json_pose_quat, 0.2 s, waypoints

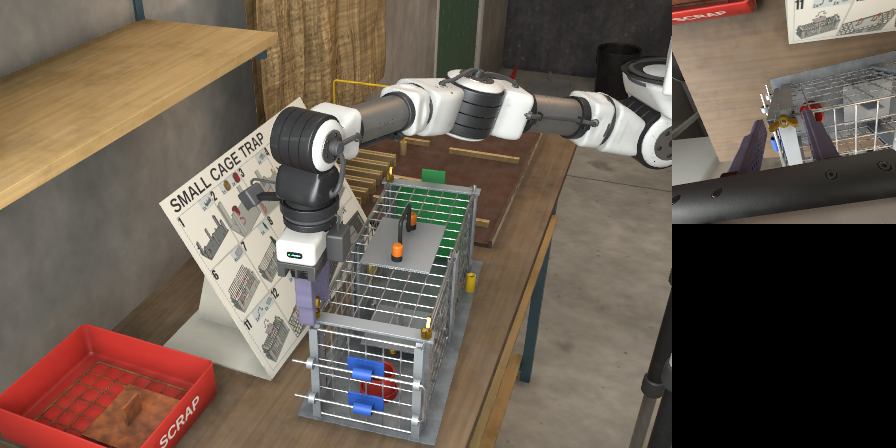R 597 574 178, 0 0 -100, 10 -99 0, 43. Base. Camera 265 1237 732, 35 -78 -51, -92 -40 -2
{"arm": {"position": [0.597, 0.574, 0.178], "rotation": [0.001, -0.999, -0.052, 0.001], "gripper": 0.043}, "base": [0.000, 0.000, 0.000]}

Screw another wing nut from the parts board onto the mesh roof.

{"arm": {"position": [0.596, 0.575, 0.178], "gripper": 0.003}, "base": [0.000, -0.001, 0.000]}
